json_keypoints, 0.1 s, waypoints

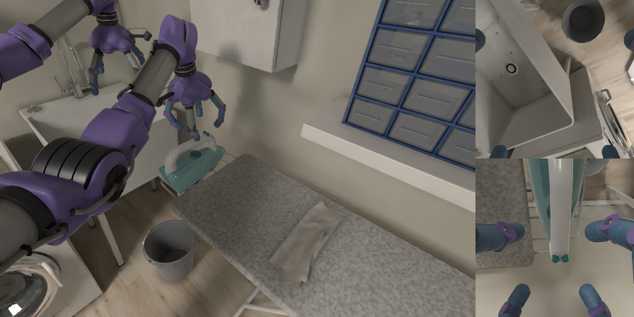R 795 -24 1063, 19 0 -98, 85 51 17, 99, tips 0 -59 179, 59 0 179, 0 59 179, -60 0 179. L 807 307 1142, 6 11 -99, -2 -99 -11, 195, tips 0 110 179, 110 0 179, 0 -110 179, -110 0 179. Camera 244 -458 1463, 70 36 -61, 48 -88 3
{"right": {"points": [772.3, -24.1, 1180.3, 744.9, -54.0, 1052.6, 845.8, 6.2, 1072.4], "thumb": [0.0, -59.2, 178.8], "index": [59.2, 0.5, 178.9], "middle": [0.1, 59.5, 178.9], "ring": [-59.6, -0.2, 179.0]}, "left": {"points": [799.4, 293.4, 1261.3, 805.0, 199.8, 1130.2, 808.8, 413.8, 1154.4], "thumb": [0.0, 109.8, 178.8], "index": [109.9, 0.0, 178.8], "middle": [0.0, -109.8, 178.8], "ring": [-109.9, 0.0, 178.8]}}

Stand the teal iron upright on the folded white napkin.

{"right": {"points": [774.3, -16.5, 1175.5, 745.5, -45.9, 1047.9, 847.0, 14.6, 1067.2], "thumb": [0.0, -59.5, 178.8], "index": [59.6, 0.5, 179.0], "middle": [0.2, 60.2, 179.4], "ring": [-60.0, -0.2, 179.1]}, "left": {"points": [799.7, 294.1, 1261.6, 805.3, 200.4, 1130.5, 809.0, 414.4, 1154.7], "middle": [0.0, -109.9, 178.8]}}
